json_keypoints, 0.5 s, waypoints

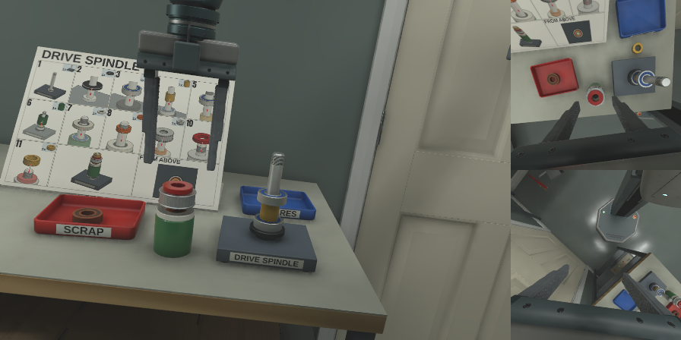R 371 -238 1244, 0 0 -100, 0 100 0, 128. L 582 303 1028, 0 0 -100, -55 -84 0, 77. Base. Camera 79 562 1173, 76 -60 -26, -59 -80 13
{"right": {"points": [371.6, -238.4, 1364.0, 371.4, -312.2, 1243.9, 371.3, -164.2, 1244.1]}, "left": {"points": [581.5, 302.7, 1148.2, 555.0, 262.1, 1028.2, 608.2, 343.4, 1028.2]}, "base": [0.0, 0.0, 0.000]}

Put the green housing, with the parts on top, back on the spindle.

{"right": {"points": [371.8, -238.4, 1364.0, 371.6, -312.3, 1243.9, 371.5, -164.3, 1244.1]}, "left": {"points": [585.0, 302.6, 1034.8, 558.5, 262.0, 914.8, 611.7, 343.3, 914.8]}}
